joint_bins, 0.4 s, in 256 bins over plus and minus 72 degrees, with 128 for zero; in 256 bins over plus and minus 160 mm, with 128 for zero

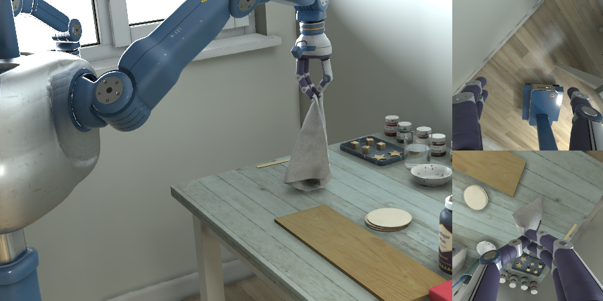R joints 142 35 64 -28 -72 -87, 583 -506 272, 1 -1 -100, 31 95 -1, 0, tips 0 -6 146, 12 5 147, -12 5 148. L joints 127 0 66 0 -60 90, 659 225 186, 0 0 -100, 0 -100 0, 126, tips 0 75 145, 12 -74 147, -12 -74 147. Torso joints 687. Camera -1117 -874 759, 88 32 -34, 31 -95 -8

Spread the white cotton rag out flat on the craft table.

126 122 149 129 147 140 0 128 128 128 128 128 128 128 128 128 128 128 128 128 128 128 255 128 128 128 128 128 128 128 128 128 128
